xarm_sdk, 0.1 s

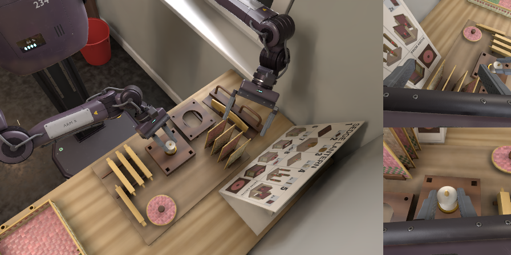R 486 156 81, 77 14 -62, 18 -98 0, 34. L 632 328 247, 33 -70 -64, -91 -42 0, 110. Base. Camera 786 -74 943, -31 34 -89, 64 76 7
right.set_servo_cartesian([486.5, 156.4, 80.6, 179.9, -51.4, 10.2])
right.set_gripper_position(263)
left.set_servo_cartesian([631.7, 327.7, 247.3, -180.0, -50.4, -65.0])
left.set_gripper_position(850)
base.move(0.0, 0.0, 0.0)

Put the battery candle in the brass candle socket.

right.set_servo_cartesian([487.0, 156.5, 75.6, 179.8, -51.4, 10.3])
right.set_gripper_position(0)
left.set_servo_cartesian([631.8, 327.6, 247.5, -180.0, -50.4, -65.0])
